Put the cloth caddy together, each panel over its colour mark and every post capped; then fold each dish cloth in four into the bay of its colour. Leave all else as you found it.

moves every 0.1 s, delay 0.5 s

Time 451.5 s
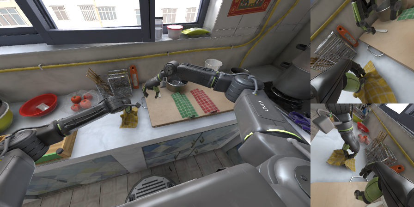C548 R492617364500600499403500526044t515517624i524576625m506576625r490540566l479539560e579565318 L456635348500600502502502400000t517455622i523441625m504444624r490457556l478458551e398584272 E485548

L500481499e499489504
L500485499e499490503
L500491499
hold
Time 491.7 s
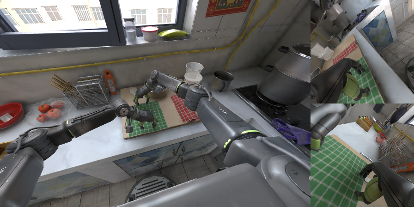C548 R476641370498600499403498474049t515515624i524578625m506578625r490540566l478539560e542578320 L489641323502600501404503473048t515485624i524421625m506421625r490460566l479461560e403588274 E485548

R500502499 L500502499
hold
hold
hold
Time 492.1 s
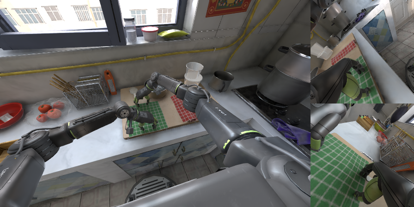C548 R476644370498600499403498474049t515515624i524578625m506578625r490540566l478539560e540580319 L489644323502600501404503473048t515485624i524421625m506421625r490460566l479461560e404589273 E485548

Rt500505500i500498500m500498500l501500499 Lt501496500i500501500m500501500
R501502498t500514499i499494500m500494499r500500497l501500498 Lt501490499i499504499m500504499r500500498l500500498
Rt501522497i499490499m500490498l501500497 Lt501483498i499508499m500507498r500500497
Rt501520496i499490498m500490497r500500497 Lt502482497i499509499m500508498r500500497l500500497
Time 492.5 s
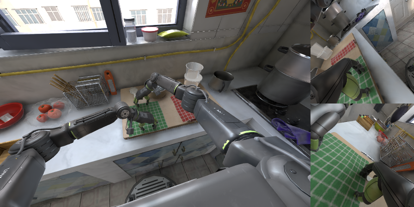C548 R476644370498600500403498474050t516514624i524579625m506578625r490540566l478539560e539580319 L489644323502600501404502473049t514485624i524421625m506421625r490460566l479461560e404590274 E485548

Rt501511498i500494499m500494499r500500498 Lt500504501i501498501m500499501r500500502l500500501
Rt500499500i500499500m500499500r500500499 Lt500502501i501501501m500501501r500500502
Rt499489503i501504501m500505502r500500502l500500501 Lt500498500i500503500m500503500r500499498l500500499
Rt499485503i501507501m500507502l500500502 L499501499t500497500i500503500m500504500r500500497
Rt499485502i501507501 Li500502500r500500497
